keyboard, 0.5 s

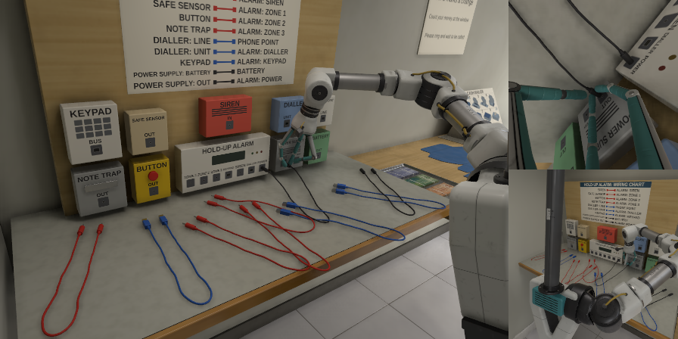R 142 443 1126, -21 95 24, -62 -31 72, 14, tips 0 -19 167, 10 4 201, -10 3 200. Base. Camera 495, 2 39 92, 100 -5 0

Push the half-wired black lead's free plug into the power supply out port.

> a4 w7 x13
